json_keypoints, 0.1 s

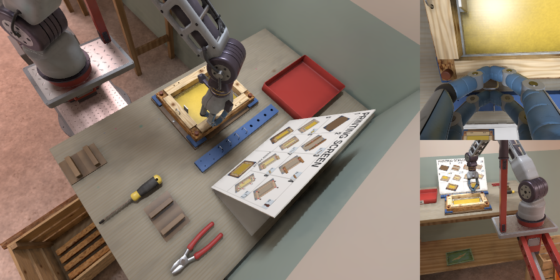R 802 281 904, 0 0 -100, 0 100 0, 0, tips 18 -3 146, 18 5 147, -18 4 145, -18 -5 145. Base. Camera 1036 -15 1505, -27 35 -90, 65 75 10
{"arm": {"points": [802.7, 280.5, 1024.4, 802.3, 270.5, 904.4, 802.3, 290.5, 904.4], "thumb": [18.4, -3.5, 145.8], "index": [18.4, 5.3, 146.5], "middle": [-18.4, 4.2, 145.3], "ring": [-18.4, -4.7, 145.2]}, "base": [0.0, 0.0, 0.000]}

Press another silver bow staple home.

{"arm": {"points": [800.9, 280.4, 1024.5, 800.5, 270.4, 904.5, 800.5, 290.4, 904.5], "thumb": [18.4, 28.5, 122.6], "index": [18.4, -39.7, 108.5], "middle": [-18.4, -38.2, 109.9], "ring": [-18.4, 37.1, 110.1]}, "base": [-0.1, 0.0, 0.000]}
